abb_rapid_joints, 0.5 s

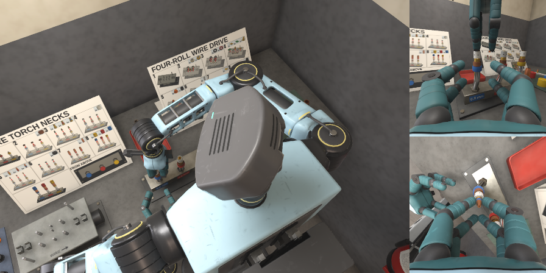R joints 86 -3 -95 92 -94 85 -55, 345 111 175, 0 0 -100, 86 -50 0, 8, tips 19 -10 132, 19 14 131, -19 8 132, -19 -6 132. L joints 29 55 -121 111 -101 -92 -140, 290 151 120, 90 -38 22, -39 -92 0, 42, tips 19 29 131, 19 -30 132, -19 -29 131, -19 29 131. Torso joints 783. Base. Camera -88 165 1079, 45 -23 -86, -49 -87 -2
T_ROB_R: MoveAbsJ [86.1,-2.9,-95.4,91.9,-94.2,85.0,-54.6], vmax, fine, tool0;
T_ROB_R: g_MoveTo 7.9;
T_ROB_R: Set_thumb [18.9,-9.7,131.5];
T_ROB_R: Set_index [18.6,14.4,131.3];
T_ROB_R: Set_middle [-18.6,7.9,131.6];
T_ROB_R: Set_ring [-18.6,-6.1,131.6];
T_ROB_L: MoveAbsJ [29.0,54.9,-120.6,110.8,-101.2,-91.6,-140.5], vmax, fine, tool0;
T_ROB_L: g_MoveTo 42.2;
T_ROB_L: Set_thumb [18.6,28.8,131.1];
T_ROB_L: Set_index [18.6,-29.6,131.5];
T_ROB_L: Set_middle [-18.6,-28.6,131.4];
T_ROB_L: Set_ring [-18.6,28.9,131.1];
Set_torso [782.5];
Set_base [0.0,0.0,0.0];

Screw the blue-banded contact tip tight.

T_ROB_R: MoveAbsJ [85.9,-3.1,-95.3,91.8,-94.2,85.2,-49.5], vmax, fine, tool0;
T_ROB_R: g_MoveTo 0.0;
T_ROB_R: Set_thumb [18.9,9.0,122.0];
T_ROB_R: Set_index [18.6,-13.4,117.0];
T_ROB_R: Set_middle [-18.6,-16.1,116.3];
T_ROB_R: Set_ring [-18.6,17.6,116.3];
T_ROB_L: g_MoveTo 41.9;
T_ROB_L: Set_index [18.6,-29.2,131.5];
T_ROB_L: Set_middle [-18.6,-28.4,131.1];
T_ROB_L: Set_ring [-18.6,29.2,131.1];
Set_base [-0.1,0.0,0.0];
